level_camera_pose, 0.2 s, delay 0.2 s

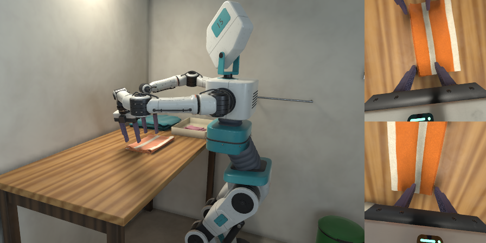R -171 442 1591, 14 99 4, -91 11 39, 64. L -248 441 1406, 19 96 20, 92 -10 -39, 64. Base. Camera 1290, 1 23 97, 100 -4 0
R457610648514599504409511539064 L438610601519596520592490461064 B500500500

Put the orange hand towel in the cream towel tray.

R457616648512599504408510539064 L437615602520596519591489461064
